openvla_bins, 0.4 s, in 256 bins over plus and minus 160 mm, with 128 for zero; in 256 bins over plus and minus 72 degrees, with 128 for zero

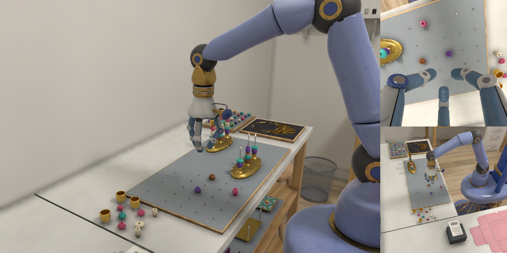R 36 54 898, -1 94 33, -98 6 -20, 28, tips 0 -22 146, 19 11 146, -19 11 146. Base. Camera 1330, 0 -94 -33

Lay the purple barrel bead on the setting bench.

181 100 169 128 115 123 52 128 128 128 128 128 128 128 128 128 128 128 128
